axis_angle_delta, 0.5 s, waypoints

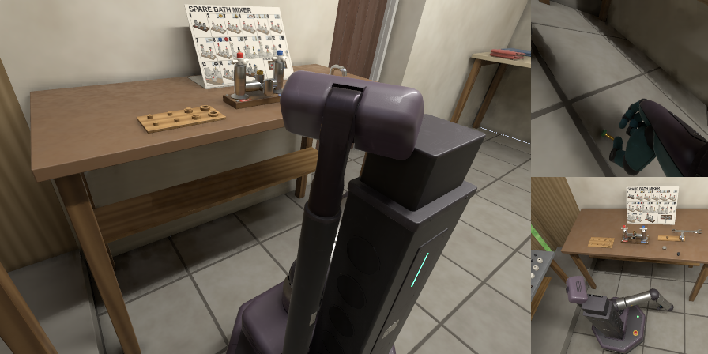R 299 -385 44, -7 15 -99, 89 45 0, 7, tips 17 31 107, 18 62 108, 6 43 75, -10 40 66, -21 39 59. Base. Camera -275 412 1151, 68 -50 -53, -56 -83 5

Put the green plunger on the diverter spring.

position: 0.4 0.0 -5.2; rotation: 0.74 0.26 -0.63 0.6; gripper: 0.7; thumb: 0.0 0.0 0.0; index: 0.0 0.0 0.0; middle: 0.0 0.0 0.0; ring: -0.1 0.0 0.0; little: 0.0 0.0 0.0
